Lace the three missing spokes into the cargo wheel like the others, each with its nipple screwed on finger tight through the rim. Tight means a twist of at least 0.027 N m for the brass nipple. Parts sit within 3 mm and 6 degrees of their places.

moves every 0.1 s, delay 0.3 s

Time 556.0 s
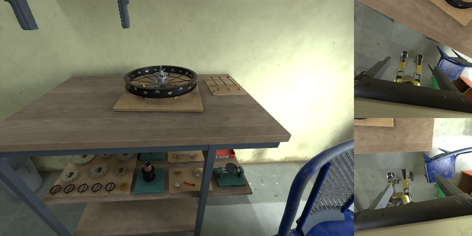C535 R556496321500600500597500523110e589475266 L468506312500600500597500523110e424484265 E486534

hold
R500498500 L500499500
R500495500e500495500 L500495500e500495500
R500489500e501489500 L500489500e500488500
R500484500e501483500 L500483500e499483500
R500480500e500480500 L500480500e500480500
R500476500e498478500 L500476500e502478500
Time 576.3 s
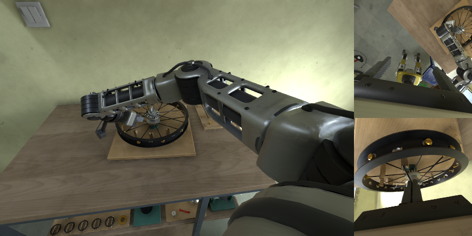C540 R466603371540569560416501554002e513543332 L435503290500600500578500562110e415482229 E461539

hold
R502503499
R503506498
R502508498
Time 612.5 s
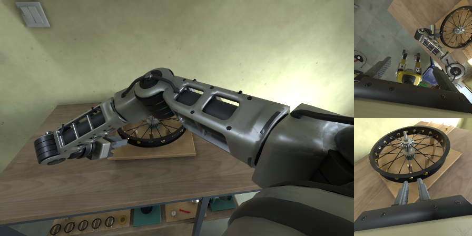C540 R453604347544560567587492451024e494541321 L435503290500600500578500562110e416482230 E461539

R556483524475473468500e551474521
R557487524474472469500e552477516
R558492525473471470500e554480511
R559496525473470470500e554484507
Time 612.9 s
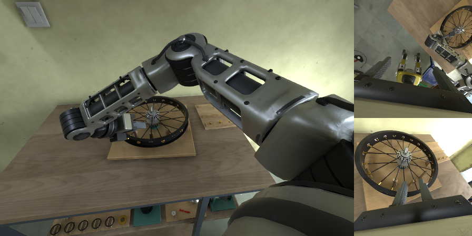C540 R469595352545563564588455484030e511528332 L435503290500600500578500562110e415482229 E461539

R559500525473470470500e552488504
R556504524474471472500e551500502
R553509522474472474500e551512500
R549516521475472476500e548522498
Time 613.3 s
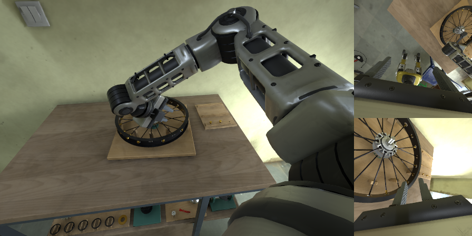C540 R497590363548567557547426547030e535519337 L435503290500600500578500562110e416482230 E461539

R546521520477473478500e543525495
R545524519478475479500e538526493
R545525519478475480500e535523491
R542524518480477482500e527516491
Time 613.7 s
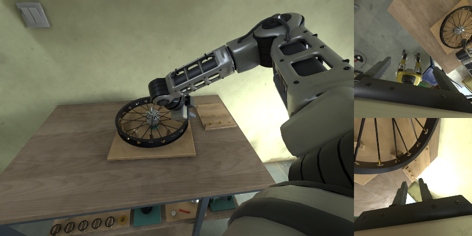C540 R520595373550569552492444583030e557523336 L435504290500600500578500562110e415482229 E461539

R537521515482479484500e519512493
R526515511487484488500e513510495
R516509507492490492500e507505497
R507504503496495496500e502502499
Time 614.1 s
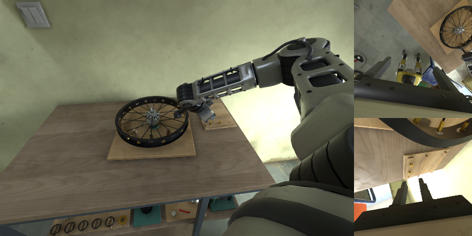C540 R540605381552571547450481584030e571532333 L435503290500600500578500562110e415482230 E461539

R502501501e501500500
Re500500500
hold
R500501500500500500503
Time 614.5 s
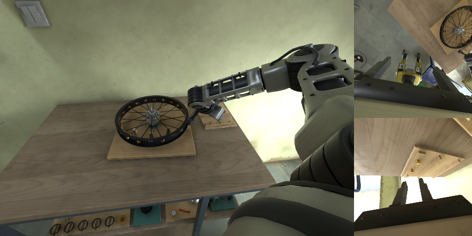C540 R548609384554571546435500576030e575534331 L435503290500600500578500562110e416482230 E461539

R503504503
R507508507500500500493
R512513511
R515517513
